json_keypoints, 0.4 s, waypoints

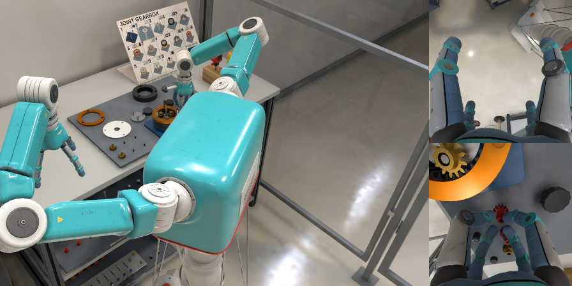R 283 -487 909, 0 0 -100, 6 -100 0, 19, tips 0 -18 123, 14 0 122, 0 14 122, -14 0 122. L 321 270 1205, 0 0 -100, 0 -100 0, 126, tips 0 73 123, 73 0 123, 0 -73 123, -73 0 123. Base. Camera -266 888 1947, 21 -74 -64, -94 -33 6
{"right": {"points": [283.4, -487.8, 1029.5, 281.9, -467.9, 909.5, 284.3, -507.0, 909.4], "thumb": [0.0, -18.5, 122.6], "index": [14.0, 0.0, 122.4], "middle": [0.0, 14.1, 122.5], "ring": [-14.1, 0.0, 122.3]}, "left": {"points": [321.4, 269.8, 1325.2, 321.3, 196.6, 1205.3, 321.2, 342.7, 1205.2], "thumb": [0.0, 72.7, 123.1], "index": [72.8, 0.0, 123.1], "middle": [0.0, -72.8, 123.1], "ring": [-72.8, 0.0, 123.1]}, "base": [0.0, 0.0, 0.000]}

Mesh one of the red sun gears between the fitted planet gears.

{"right": {"points": [283.5, -489.3, 1017.5, 282.6, -471.1, 897.5, 284.9, -507.5, 897.5], "thumb": [0.0, -12.5, 123.1], "index": [15.2, 0.0, 122.9], "middle": [0.0, 15.2, 123.0], "ring": [-15.5, 0.0, 122.8]}, "left": {"points": [321.5, 269.7, 1325.6, 321.5, 196.6, 1205.7, 321.4, 342.7, 1205.6]}, "base": [0.1, 0.0, -0.001]}
